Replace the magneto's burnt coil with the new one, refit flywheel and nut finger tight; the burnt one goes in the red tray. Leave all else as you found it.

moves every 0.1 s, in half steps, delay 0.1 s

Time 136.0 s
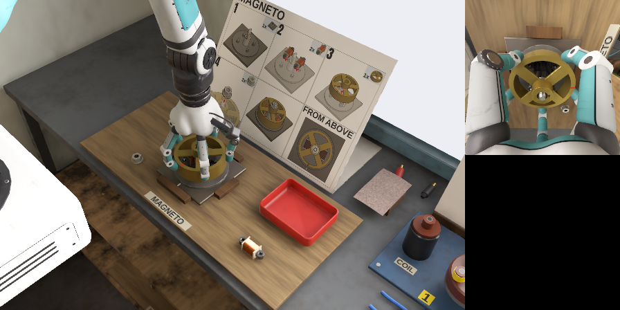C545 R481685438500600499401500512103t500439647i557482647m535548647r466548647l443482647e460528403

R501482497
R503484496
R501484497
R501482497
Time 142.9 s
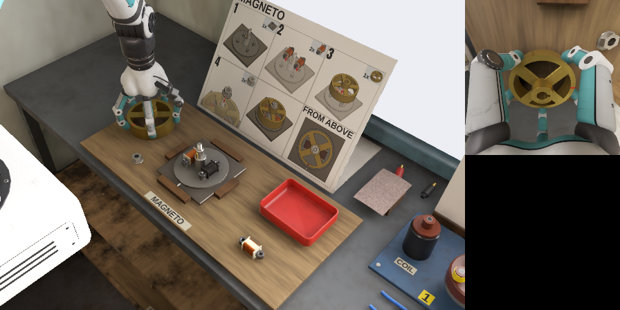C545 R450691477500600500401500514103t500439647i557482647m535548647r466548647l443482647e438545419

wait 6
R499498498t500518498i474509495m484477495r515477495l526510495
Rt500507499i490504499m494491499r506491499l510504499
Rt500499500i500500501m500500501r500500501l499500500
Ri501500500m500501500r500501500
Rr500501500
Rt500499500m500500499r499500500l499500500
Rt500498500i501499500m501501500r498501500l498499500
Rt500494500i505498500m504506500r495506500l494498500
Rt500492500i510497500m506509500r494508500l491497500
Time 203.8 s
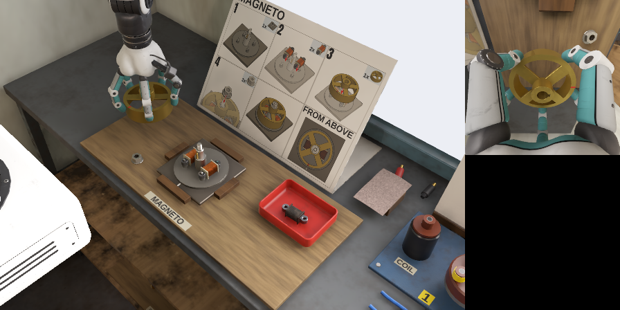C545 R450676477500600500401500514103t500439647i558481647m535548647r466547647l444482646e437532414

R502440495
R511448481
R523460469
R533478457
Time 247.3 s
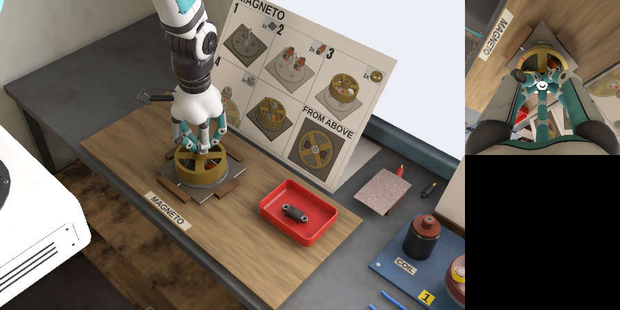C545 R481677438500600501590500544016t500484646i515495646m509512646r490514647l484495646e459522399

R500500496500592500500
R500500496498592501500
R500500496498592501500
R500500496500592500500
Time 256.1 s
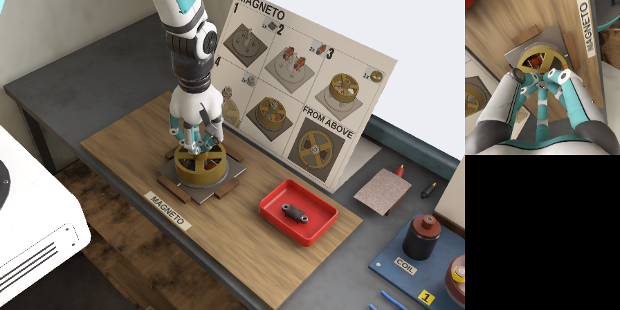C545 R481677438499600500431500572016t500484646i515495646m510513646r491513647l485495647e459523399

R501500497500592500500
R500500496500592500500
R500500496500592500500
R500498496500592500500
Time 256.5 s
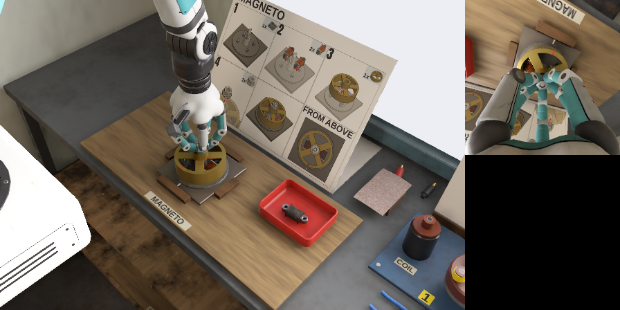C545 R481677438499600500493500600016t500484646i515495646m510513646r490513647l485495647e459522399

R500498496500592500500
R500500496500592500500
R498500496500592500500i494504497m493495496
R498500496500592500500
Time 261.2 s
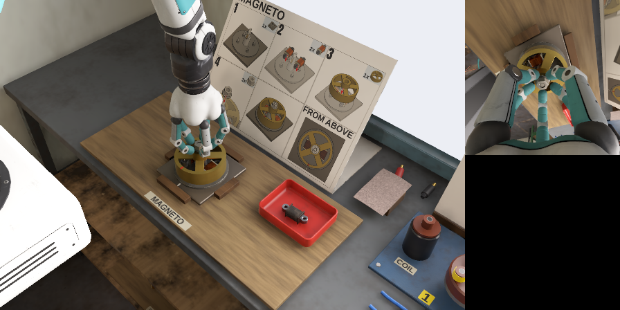C545 R481677438500600500592500461030t500477647i522493646m513519646r487519646l478493647e458522399

R499498498500398500500
R499498498500398500500
R499500498500400500500
R501500497500400500500
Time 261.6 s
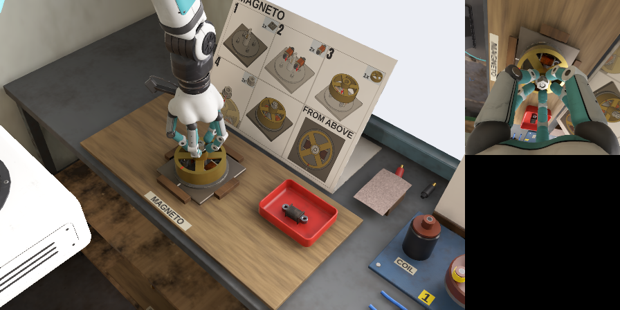C545 R481677438500600500593500536030t500477647i522493646m513519646r487519646l478493647e459522399

R501498497500398500500
R501496497500396500500
R499498498500396500500
R499498498500394500500
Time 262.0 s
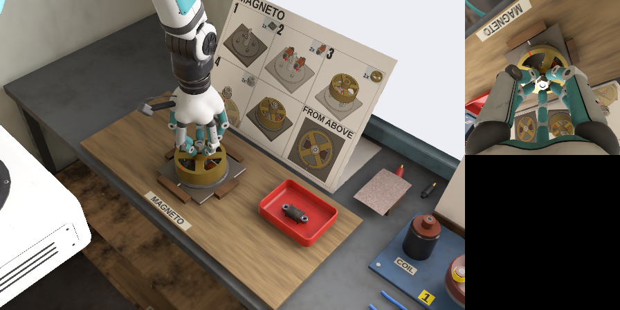C545 R481677438500600500542500591030t500477647i522493646m513519646r487519646l478493647e459522399

R500498496500394500500
R501498497500394500500
R501498497500394500500
R499498498500392500500
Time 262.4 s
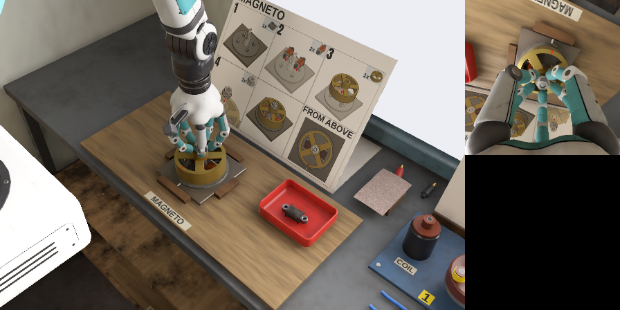C545 R481677438500600500463500593030t500477647i522493646m513519646r487519646l478493647e459523399

R499498498500392500500
R501498497500394500500
R500498496500394500500
R498498496500394500500
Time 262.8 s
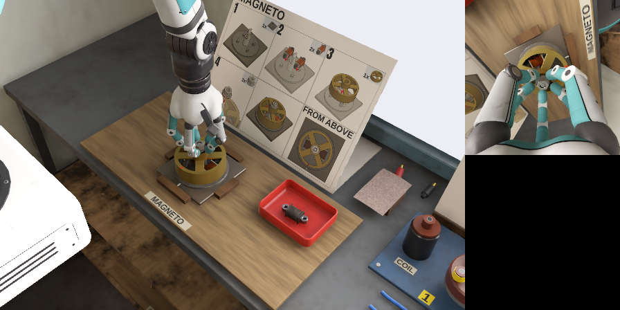C545 R481677438500600499407500538030t500477647i522493646m513519646r487519646l478493647e459523400

R499498498500394500500
R501498497500394500500
R501498497500392500500
R501498497500412500500
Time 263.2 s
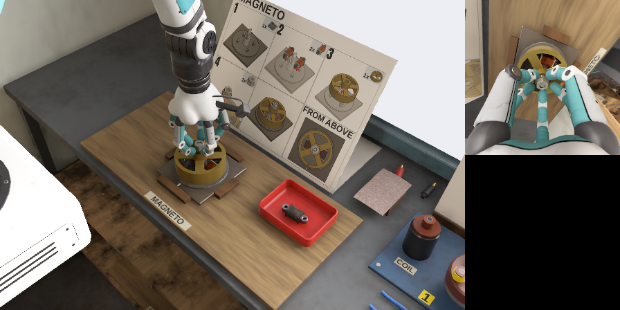C545 R481677438500600499409500459030t500477647i522493646m513519646r487519646l478493647e458523400

R499498498502456499500
hold
hold
hold
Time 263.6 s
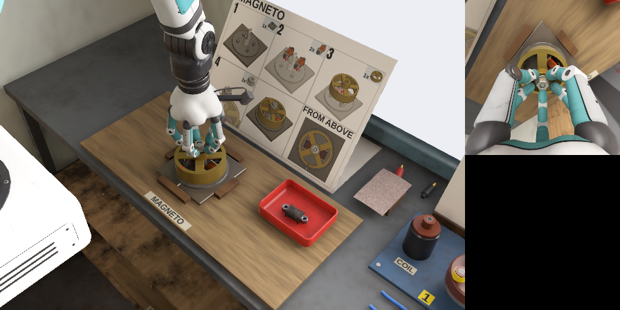C545 R481677438501600500418501442030t500477647i522493646m513519646r487519646l478493647e458522400

Rt500503500i497500500m498498500r501498500l503501500
Rt500505500i496501500m497496500r502496500l505502500
Rt500505500i496501500
Rt500505500i495501500m497496500r503496500l505502500
Rt500505500i495501500m497496500r503496500l505502500
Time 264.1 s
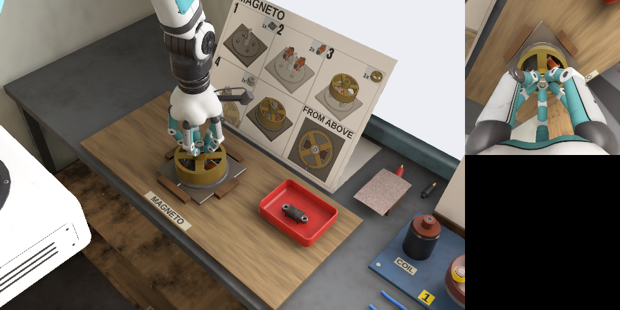C545 R481677438501600500418501443020t500483647i517494647m511515647r489515646l483495647e458522400

Rt500503500i495502500m497496500l503501500
Rt500501499i499501499m499498499r501499499
Rt500504497i495502497m496495496r504495497l507502496
Rt500507496i492503495m495492494r505493495l510503494
Rl509503495
Rm495493496
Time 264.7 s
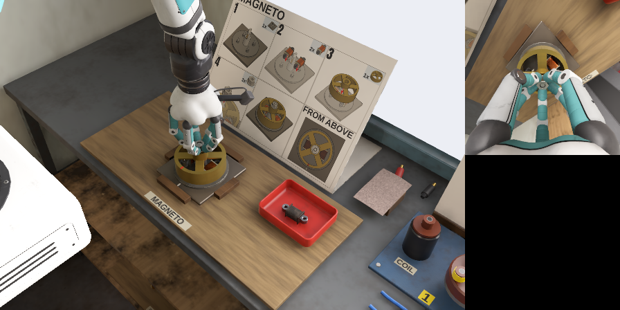C545 R481677438501600500418501443016t500485646i515495646m510513647r490514646l485495647e458522400

R500498496
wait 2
R500498496501538502500
R500498496501576502500
R500498496498592501500
R500498496498594501500
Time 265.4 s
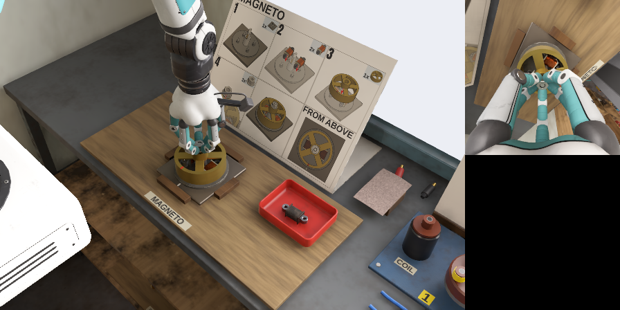C545 R481677438500600500403500475016t500485646i514495646m510513647r490514646l485495647e459522399

R498498496500592500500
R498498496500592500500t500505498i494503497m494494496r505493496
R499498498500594500500
R499498498500594500500
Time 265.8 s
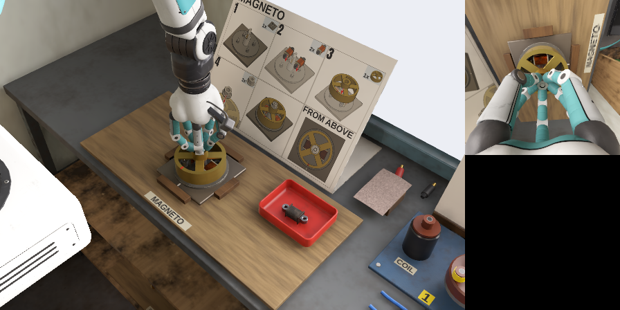C545 R481677438500600500410500544016t500485647i514495646m510513647r490514646l485496647e459522399

R501498497500592500500
R501498497500592500500
R499498498500592500500
R499498498500592500500
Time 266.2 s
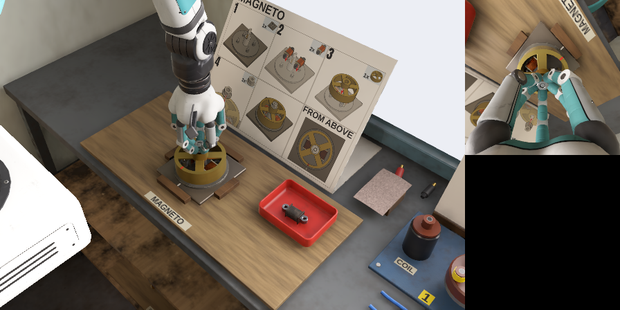C545 R481677438500600500459500591016t500485647i515495646m510513647r490514647l485495647e459523400

R499500498500592500500
R499500498500592500500
R501498497500592500500
R501498497502594499500
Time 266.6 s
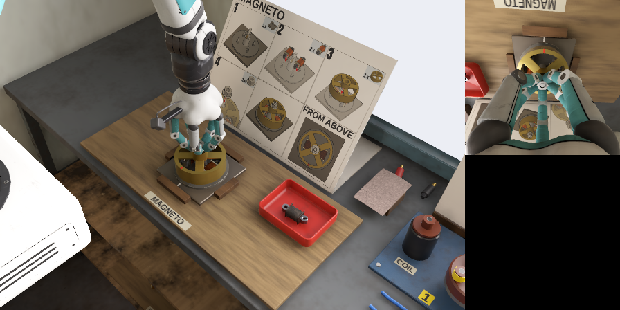C545 R481677438500600499527501596016t500485647i515495646m510513647r490514646l485495647e459523400

R501500497502594499500t500505497m493495495
R499500498500592500500
R501498497500592500500
R501498497502592499500
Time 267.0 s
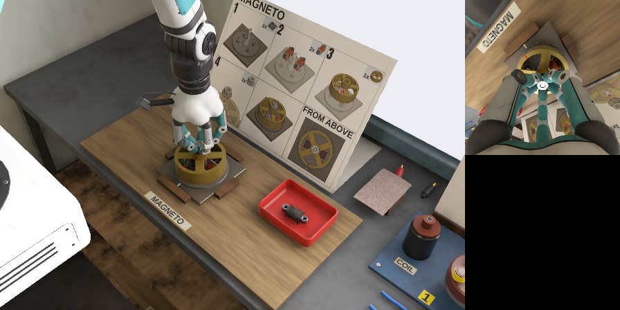C545 R481677438500600500583500556016t500485646i515495646m510514646r490514647l485495646e459523400

R501498497502592499500
R501498497500592500500
R501498497500592500500
R501498497502592499500
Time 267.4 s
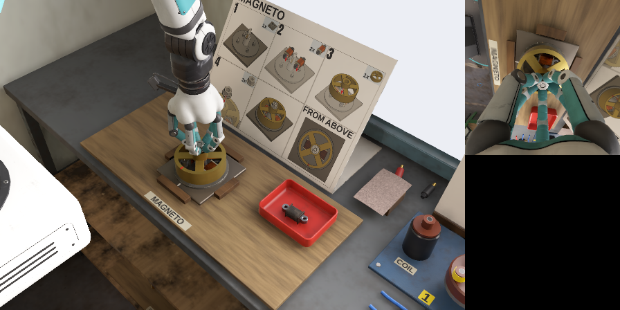C545 R481677438500600500599500490017t500485646i515495646m510514646r490514647l485495647e458523400

R501498497502594499500
R501498497500594500500
R501498497500592500500
R500498496500592500500
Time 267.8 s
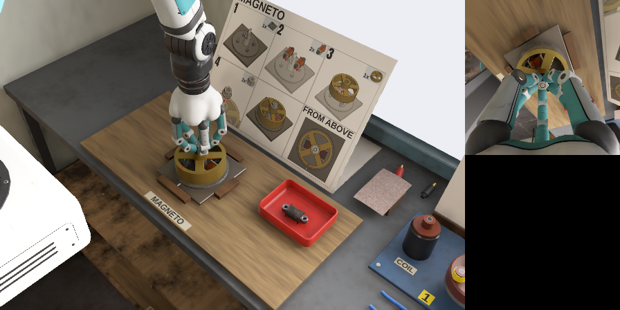C545 R481677438500600500569500428017t500485646i515495646m510513646r490514647l485495646e459523400

R500498496500592500500
R500498496500586500500m494495496r505492495l507504496
R500498496500554500500
hold
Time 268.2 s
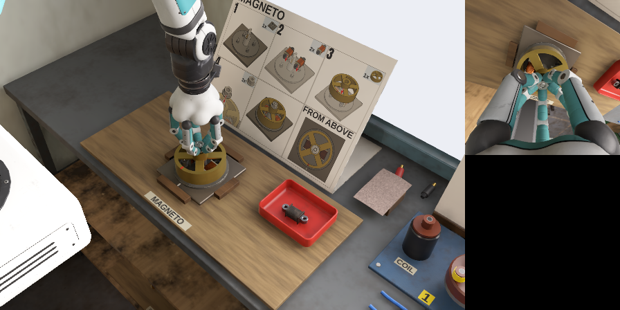C545 R481677438500600500512500401016t500485646i515495646m510513646r490514646l485495646e459523400

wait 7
Rt500503498i497502498m496497498r503496497l504502498
Rt500501500i499500500m499500500r500499500l501500500
Rt500499500i501500500m500501500r500501500l499500500
Ri501500500m500501500r500501500
Rt500499499m501501499r499501499l499500499
Ri501500500r499501500
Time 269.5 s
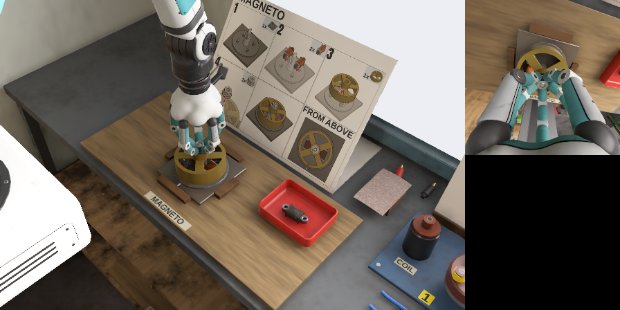C545 R481677438500600500509500400020t500483647i516494647m510515646r489515646l483494647e459523399

Rt500496500i505499500m503504500r497503500l496499500
Rt500493500i507498499r497504500l494499500
Rt500495500i505499500r498502500
Rt500498500r499501500l497499500
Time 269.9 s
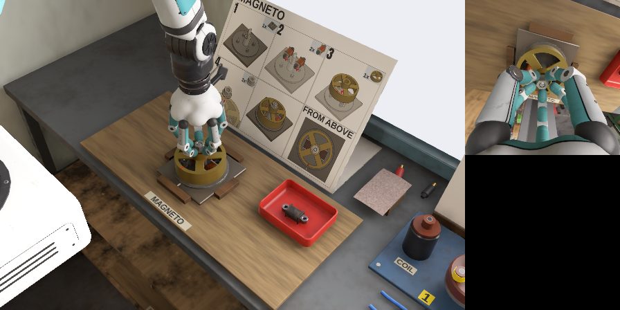C545 R481677438500600500509500400029t500477646i521493646m513518646r486518646l479493646e459523400

Rl499500500
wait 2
R499498498502458499500
R499498498502416499500
R501498497500400500500
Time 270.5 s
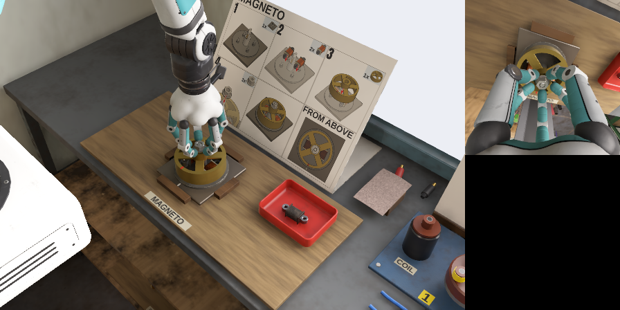C545 R481677438500600500530500405030t500477646i522493647m513519646r486518646l478493646e458522400

R501498497500398500500
R501500497500398500500
R500498496500398500500
R501498497500400500500
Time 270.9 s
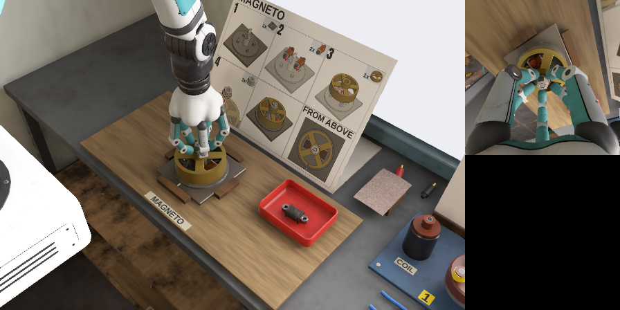C545 R481677438500600500588500453030t500477646i522493647m513519646r486518646l478493646e459523400

R499498498500400500500
R499498498500398500500
R501498497500398500500
R501498497500398500500
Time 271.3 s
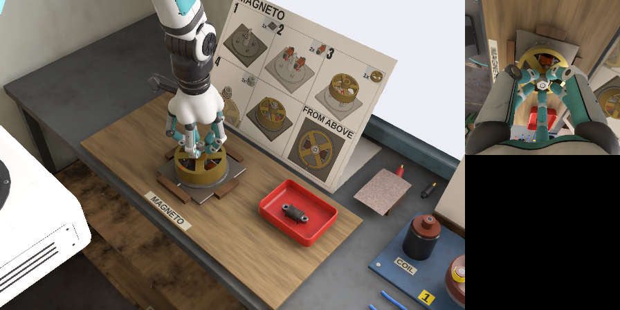C545 R481677438500600500596500527030t500477646i522493647m513519646r486518646l478493646e459523400

R499498498500398500500
R499498498500398500500
R501498497500396500500
R500498496500394500500
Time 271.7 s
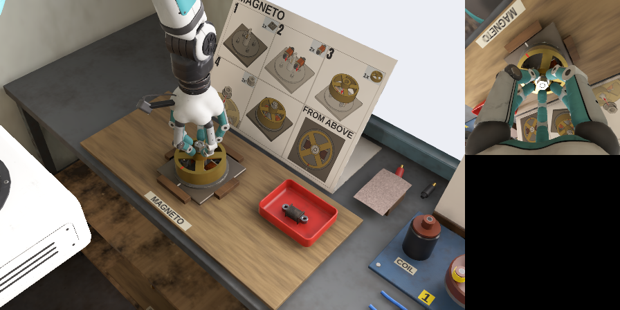C545 R481677438500600500550500586030t500477646i522493647m513519646r486518646l478493646e459523400

R500498496500394500500
R499498498500394500500
R499498498500394500500
R499498498500392500500
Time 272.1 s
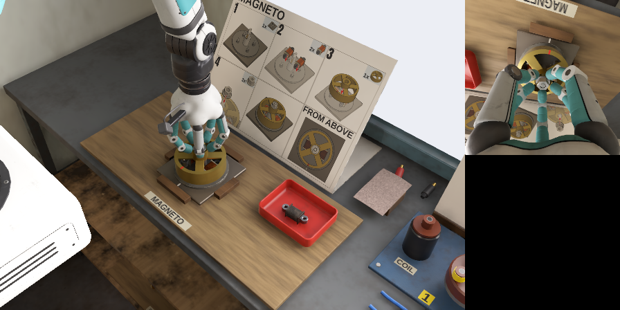C545 R481677438500600500473500596030t500477646i522493647m513519646r486518646l478493646e459523400

R501498497500392500500
R501498497500394500500
R501498497500394500500
R499498498500394500500
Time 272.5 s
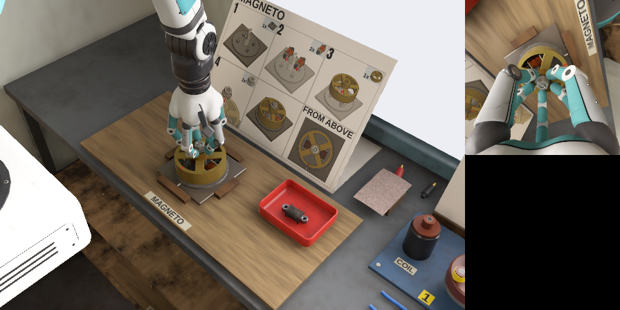C545 R481677438500600499412500547030t500477646i522493647m513519646r486518646l478493646e459523400

R499498498500394500500
R501498497500394500500
R501498497500392500500
R501498497500412500500
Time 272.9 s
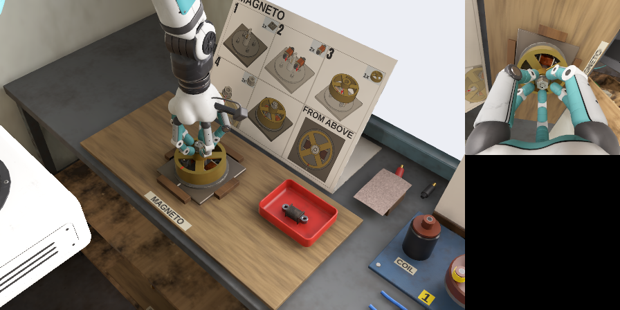C545 R481677438500600499405500469030t500477646i522493647m513519646r486518646l478493646e458523400

R499498498500456500500
hold
hold
hold
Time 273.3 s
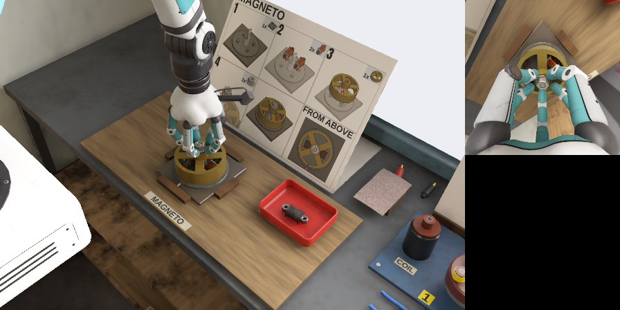C545 R481677438501600499418500442030t500477646i522493647m513519646r486518646l478493646e458523400

Rt500503500i497501500m498498500r502498500l503501500
Rt500505500i495501500m497496500r503497500l504501500
Rr503497500l505501500
Rt500505500i495502500m497496500r503496500l505501500
Rt500505500i495502500m497496500r503496500l505501500
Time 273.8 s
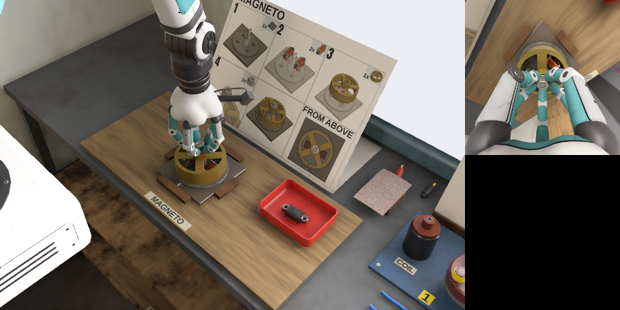C545 R481677438501600499418500443020t500482646i517494647m511515647r489515647l482494647e458523400

Rt500505500i495502500m497496500r503496500l505502500
Rt500499500i499500500m500500499r500500499l503501500
Rt500503498i495502497m496495497r503495497l505502497
Rt500507496i490503494m493491494r506491494l509503494
Rt500509495i487504492m491488492r508488492l512504492
Ri488504493r508489493
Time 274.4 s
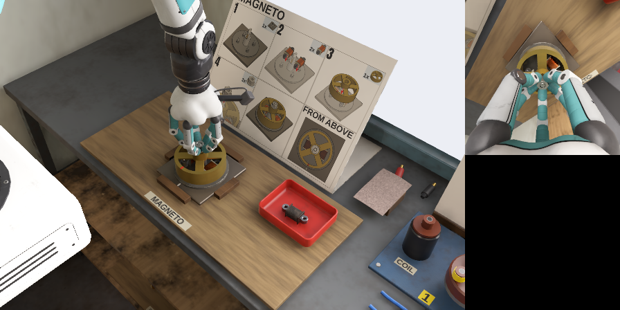C545 R481677438501600499418500443016t500485646i514495646m510513647r490513646l485495646e458523400

hold
Rm492490493
Rl511504494
hold
R500498496501514502500
R500498496501548502500
R501498497500572500500
R500498496500580500500
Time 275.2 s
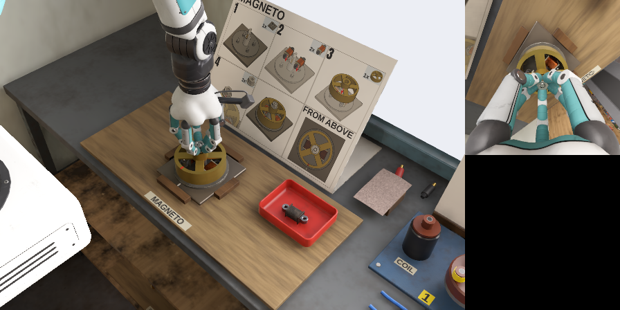C545 R481677438500600499407500463016t500485646i514495646m510513646r490513646l485495646e459523400

R498498496502582499500
R498498496500584500500
R499498498500582500500
R501498497500582500500
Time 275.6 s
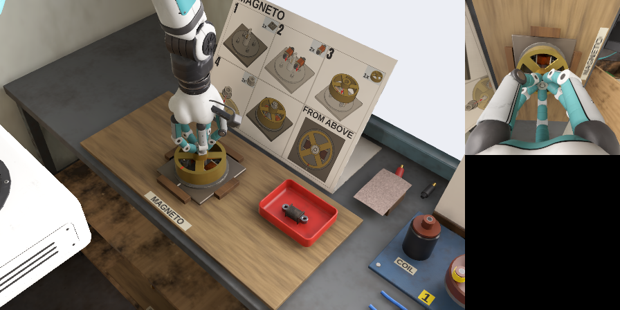C545 R481677438500600499403500524016t500485646i514495646m510513646r490513646l485495646e459523400

R501498497500582500500
R501498497500582500500
R501498497500582500500
R499498498500582500500
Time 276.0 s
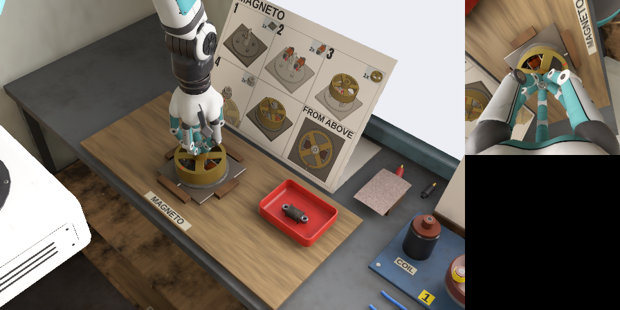C545 R481677438500600499435500576016t500485646i514495646m510513646r490513646l485495646e459523400

R499498498500582500500i490505494m491491493r509490493
R501498497502582499500
R501498497502582499500
R501498497500582500500
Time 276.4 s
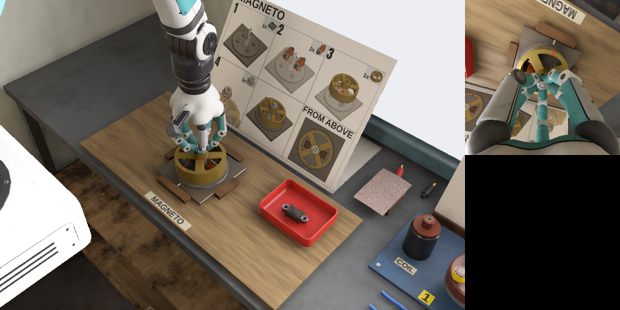C545 R481677438500600500491500600016t500485646i514495646m510513646r490514646l485495646e459523400

R501498497500582500500
R501498497500582500500
R501498497500566500500
R501498497500534500500
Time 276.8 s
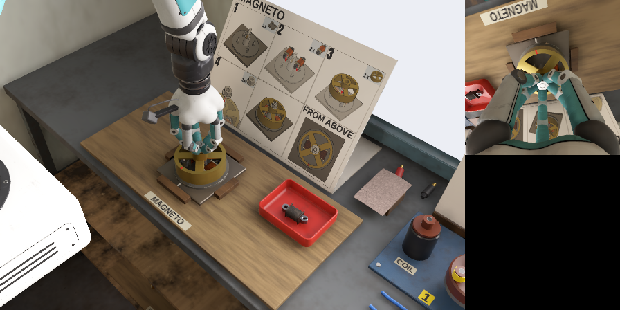C545 R481677438499600500550500587016t500485646i514495646m510513646r490514646l485495646e459523400

hold
hold
R501498497502520499500
R501498497502538499500
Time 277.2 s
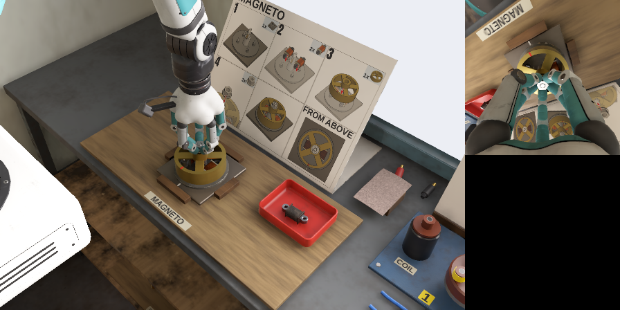C545 R481677438499600500559500581016t500485646i514495646m510513646r490514646l485495646e459523400

R501498497500544500500
R501498497500546500500
R501498497500546500500
R501498497500544500500
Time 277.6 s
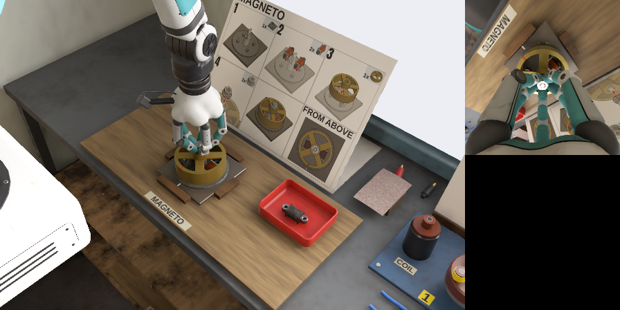C545 R481677438500600500582500557016t500485646i514495646m510513646r490514646l485495646e459523400

R501498497500528500500m490491493
hold
hold
R501498497500518500500
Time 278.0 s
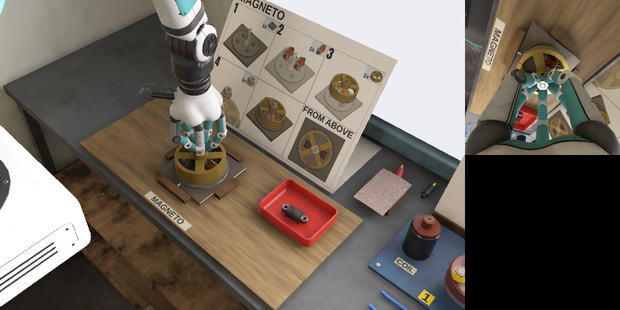C545 R481677438499600500591500542016t500485646i514495646m509513646r490514646l485495646e459523400

R501498497500538500500
R501498497500546500500
R501498497500546500500
R501498497500546500500
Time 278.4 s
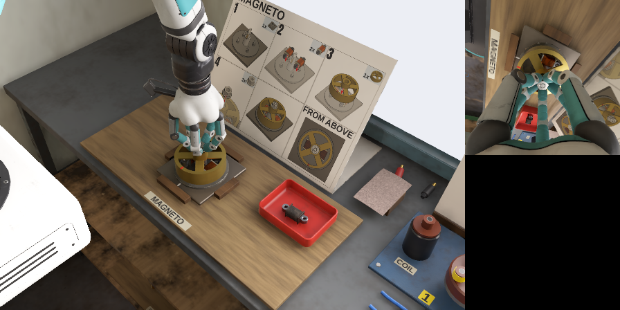C545 R481677438499600500599501517016t500485646i514495646m509513646r490514646l485495646e459523400

R501498497499544498500
R501498497499526498500
R501498497500508500500
hold
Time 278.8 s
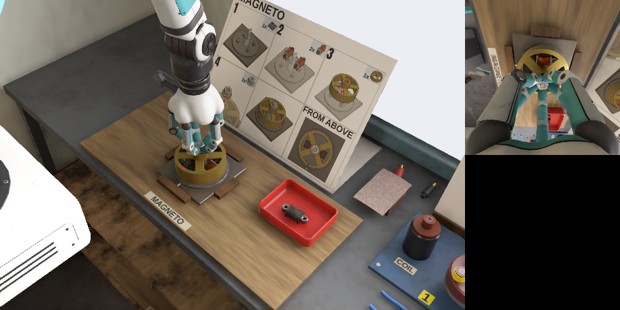C545 R481677438500600500600500492016t500485646i514495646m509513646r490514646l485495646e459523400

hold
R500498496500520500500i491506494m490492493r508489492
R500498496500538500500
R501498497500546500500
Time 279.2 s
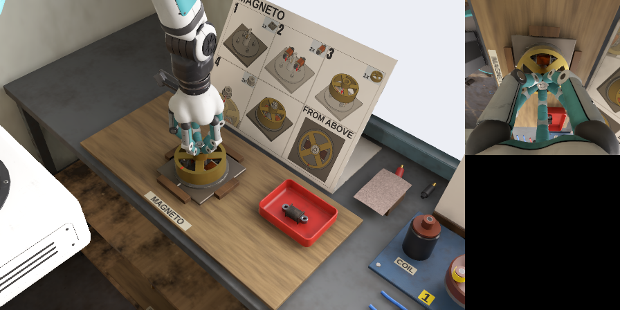C545 R481677438500600500598500482016t500485646i514495646m510513646r490514646l485495646e459523400

R501498497500546500500
R499498498500546500500i491507495m488492493r508489493l512502493
R499498498500544500500
R500498496500528500500i492509494m487493493r507489493l512500493
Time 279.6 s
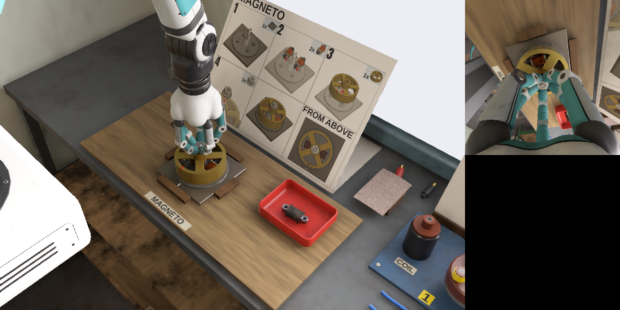C545 R481677438500600500586500450016t500485646i514494646m511512646r491514646l485497646e459523400

hold
Ri492510494m486494493r506488493l512499494
hold
hold
